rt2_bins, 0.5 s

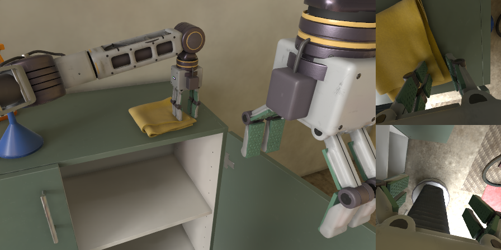R 507 29 1100, 0 0 -100, 0 -100 0, 112. L 633 601 887, 0 1 -100, 100 5 0, 40. Camera 298 -136 1306, 37 78 -50, 91 -41 4

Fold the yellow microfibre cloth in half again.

0 128 128 128 128 128 128 0 126 129 124 128 128 128 187
